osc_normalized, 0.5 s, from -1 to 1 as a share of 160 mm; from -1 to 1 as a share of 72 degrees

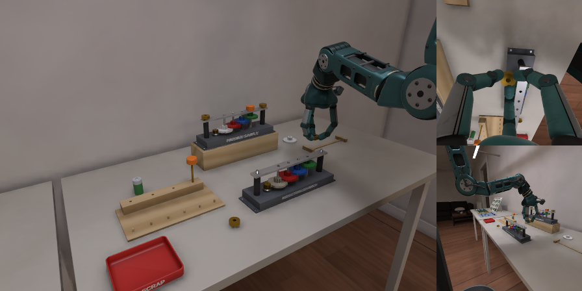R 446 -61 932, 0 0 -100, -93 37 0, 19, tips 0 -19 151, 14 8 151, -15 9 151. Base. Camera -151 546 1257, 83 -39 -40, -44 -90 -3

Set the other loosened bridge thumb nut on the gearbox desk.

[0.309, -0.040, -0.192, 0.002, -0.002, -0.034, 0.56, 0.000, 0.063, -0.069, -0.069, -0.031, -0.094, 0.063, -0.032, -0.095, 0.000, 0.000, 0.000]
